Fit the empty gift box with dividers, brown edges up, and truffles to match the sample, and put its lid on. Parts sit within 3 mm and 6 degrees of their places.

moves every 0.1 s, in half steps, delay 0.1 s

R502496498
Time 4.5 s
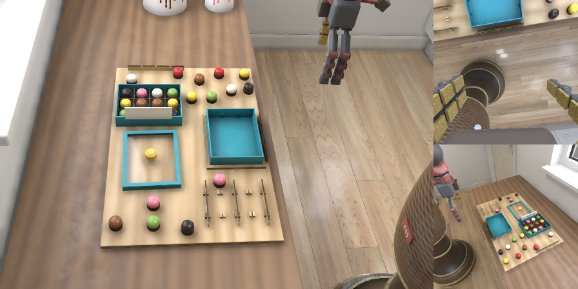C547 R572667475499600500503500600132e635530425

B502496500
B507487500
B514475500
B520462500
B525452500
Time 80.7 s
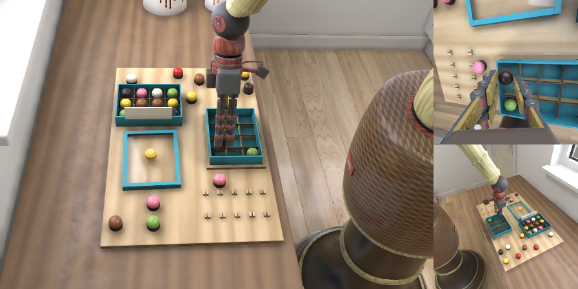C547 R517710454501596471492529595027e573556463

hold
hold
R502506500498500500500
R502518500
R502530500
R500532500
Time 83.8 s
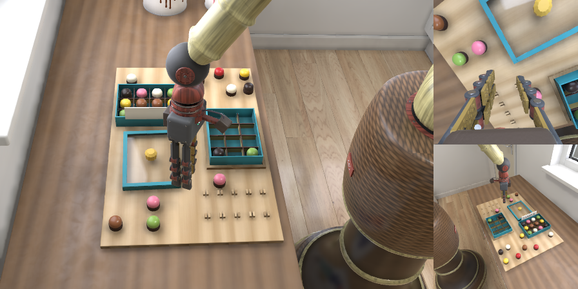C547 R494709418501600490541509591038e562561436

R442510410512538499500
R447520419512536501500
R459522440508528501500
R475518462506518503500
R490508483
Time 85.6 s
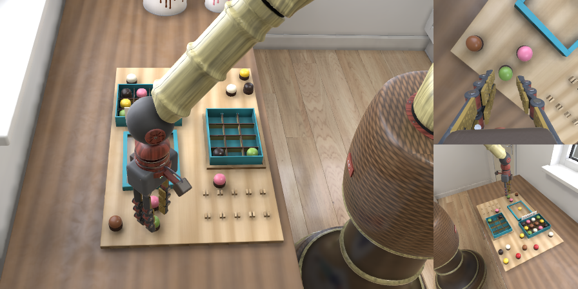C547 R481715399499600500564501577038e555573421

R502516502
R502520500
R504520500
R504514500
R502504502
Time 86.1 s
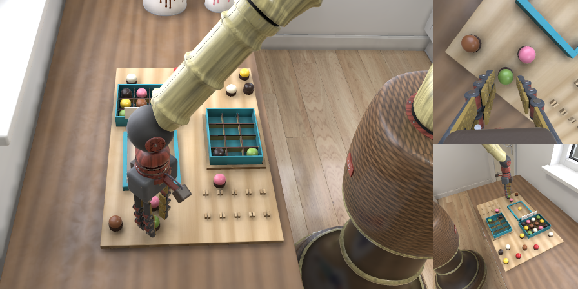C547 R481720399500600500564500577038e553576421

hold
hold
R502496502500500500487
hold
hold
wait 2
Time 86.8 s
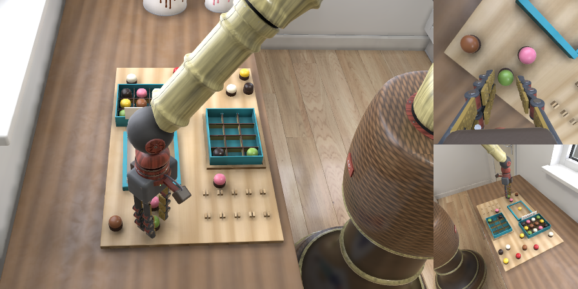C547 R481721399499600500564500577034e553576421

hold
hold
hold
hold
hold
R504486502498502500500
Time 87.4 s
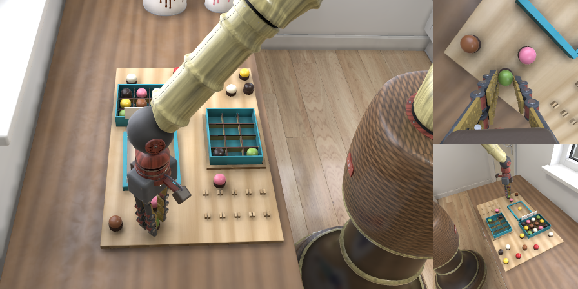C547 R481721399500600500564500577027e553576421

R505474509
R512454525500506502500
R522442546499512506500
R534440569499520508500
R540446586499524508500
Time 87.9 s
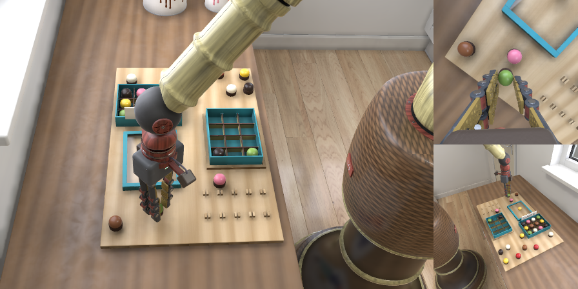C547 R485710407496600499570504571027e560566427

R543462596499526508500
R545478601497528510500
R549492605497528510500
R548494607497528510500
R548496607497528510500
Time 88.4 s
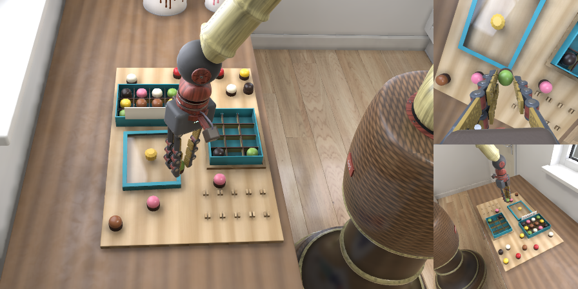C547 R495705433487599498585512552027e570554441

R549498605497530510500
R549498605495530510500
R549498605495530512500
R548498607495528512500
R549500605493528509500
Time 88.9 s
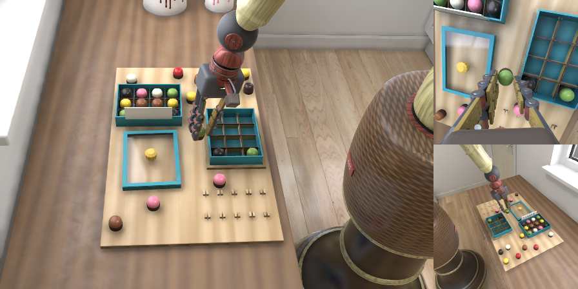C547 R507705460477597498593523528027e579549455

R545508601493526509500
R542516590493524509500
R532518567495518506500
R522516544498512504500
R510510521
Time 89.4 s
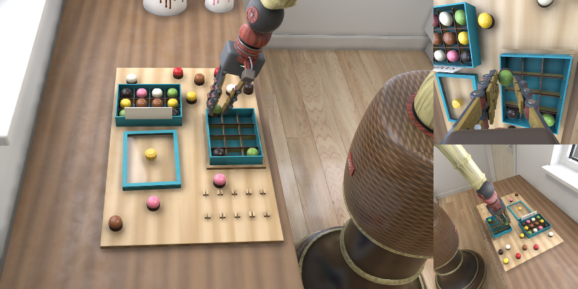C547 R515710481470595496595530508027e588554466

R506504505502502500500
hold
hold
hold
hold
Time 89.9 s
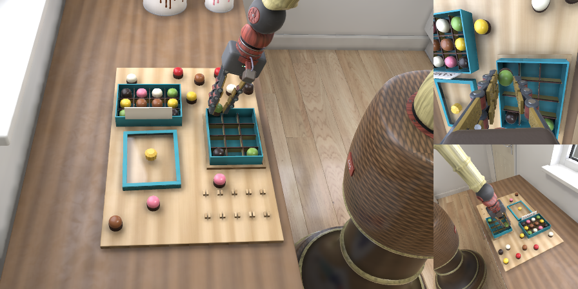C547 R515710481470595497595530508027e588554466

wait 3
R502506500
R502516500
R502528500
R502530502
R504526500
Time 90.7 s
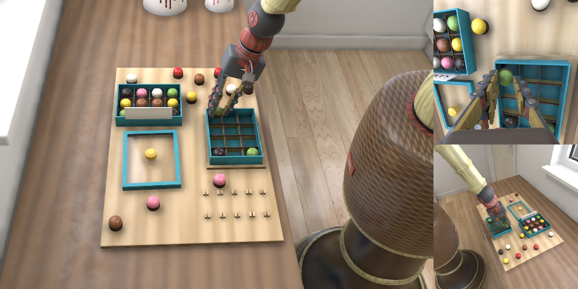C547 R515715482470595497595530508027e586559467

R502514500500500502505
R502504500
hold
hold
hold
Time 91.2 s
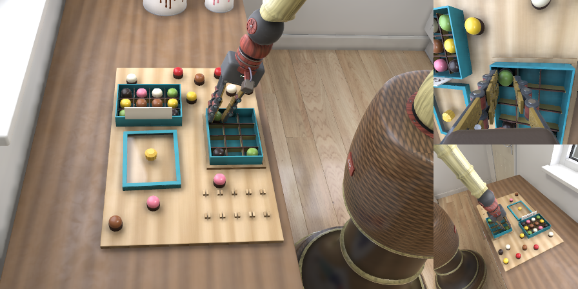C547 R515718482469595497595531508029e587561467

hold
hold
hold
R506486499
R510474501500502500506
R517464510498506498500
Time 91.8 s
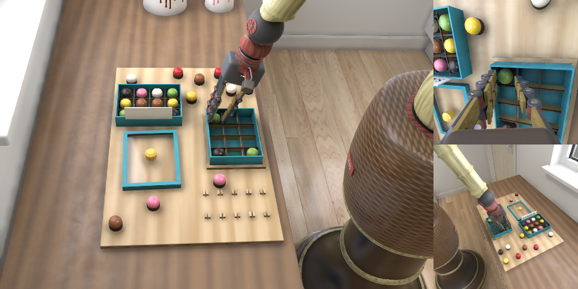C547 R516716482469595497595531508032e588559466

R523464516496514496500
R525474528493522491500
R525486536491530489500
R526496545491536487500
R526498545493538487500
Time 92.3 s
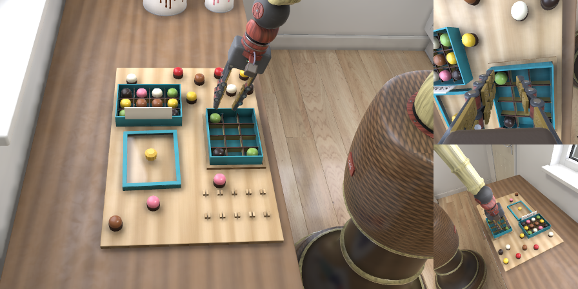C547 R521710488475597497596525490038e585551472

R526498543493538487500
R526498543493538487500
R526498543495538487500
R528498543495538487500
R526498543497538488500
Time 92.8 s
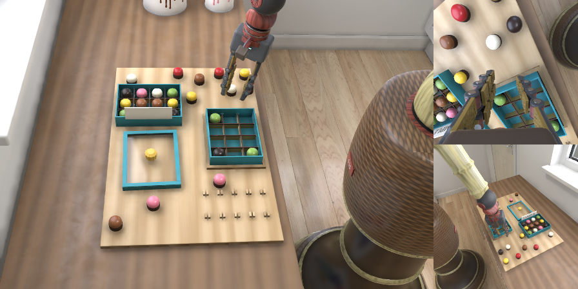C547 R527710500485599498589513457038e582549479

R526500543497538488500
R526502543499538488500
R526506543499538488500
R524512540499536488500
R521516538501534490500
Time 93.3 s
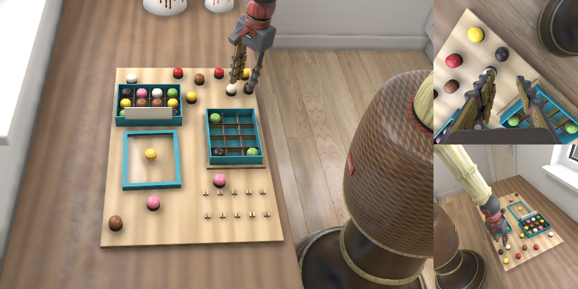C547 R533712512496600499568502427038e580552486

R518514528501526492500
R512508517502518496500
R507500507502510498500
hold
hold
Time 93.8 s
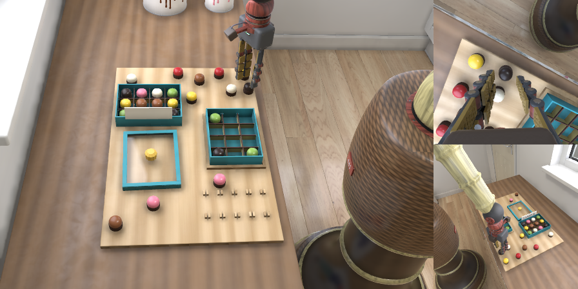C547 R536715517499600500557500418038e579554489

hold
hold
R502498498
hold
R500498496
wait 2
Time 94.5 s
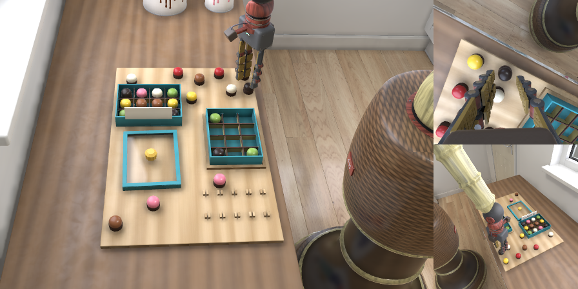C547 R536715517499600500557500418038e579554489

hold
R502502498
R502508498
R502516498
R500520500
R500518498
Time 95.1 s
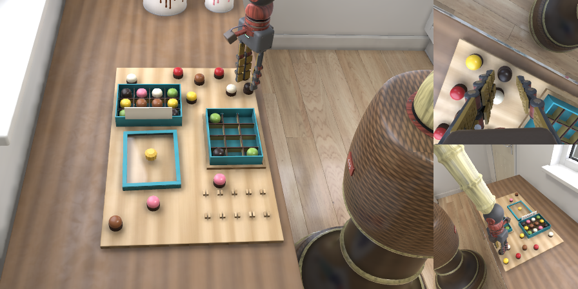C547 R535719517500600500557500418038e577557490

R500512498
R502504498
hold
hold
R500496498500500500487
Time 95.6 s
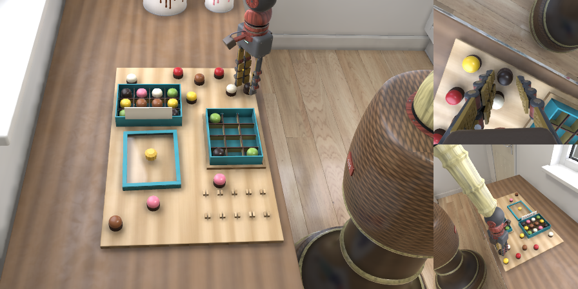C547 R536721517500600500557500418038e576558491

hold
hold
hold
hold
hold
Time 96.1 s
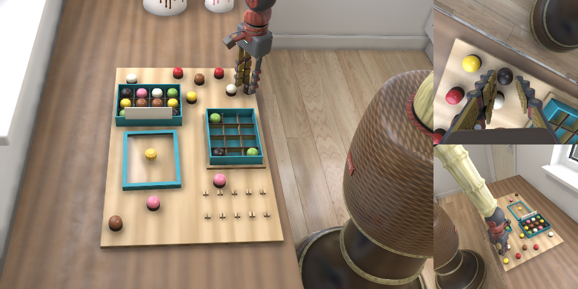C547 R535721517500600500557500418028e576558491

hold
hold
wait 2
R502494500
hold
hold
